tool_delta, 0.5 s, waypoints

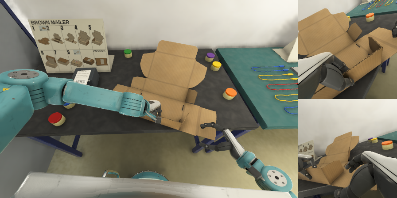R 229 497 171, -85 43 30, 27 -13 95, 62, tips 15 9 124, 21 86 125, 4 85 126. L 37 510 252, 20 95 -22, -39 -13 -91, 0, tips 15 -40 124, 22 -52 124, 4 -52 125. Base. Head 4 54. Camera 1368, 0 81 59, 100 0 0

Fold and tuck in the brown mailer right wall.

R462428519489530489510t500494500i500505500m500505500 L499498505497500499500t503468484i498511495m501510495 B500500500
